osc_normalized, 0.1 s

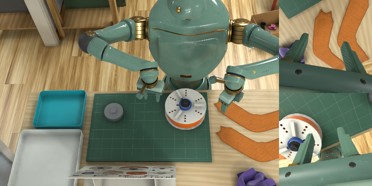R 426 -143 210, 0 1 -100, -19 -98 -1, 46. L 466 190 256, 0 0 -100, -83 56 0, 64. Base. Camera 1274 23 1571, -53 -14 -83, -12 99 -9

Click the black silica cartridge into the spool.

[0.012, -0.044, 0.001, 0.000, 0.000, -0.004, 0.17, 0.000, 0.000, 0.000, 0.000, 0.000, 0.000, -0.16, 0.000, 0.000, 0.000]
